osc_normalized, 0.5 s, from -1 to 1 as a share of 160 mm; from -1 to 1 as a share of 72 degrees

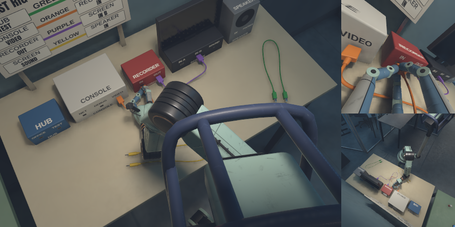R 545 10 43, 84 -49 -21, -48 -87 11, 5, tips 0 -7 144, 11 4 146, -11 3 147. Base. Camera 11 304 1113, 34 -26 -90, -65 -76 -2

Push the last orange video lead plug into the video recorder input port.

[0.026, -0.005, -0.002, 0.000, 0.000, 0.000, 1.00, 0.000, 0.000, 0.000, 0.000, 0.000, 0.000, 0.000, 0.000, 0.000, 0.000, 0.000, 0.000]
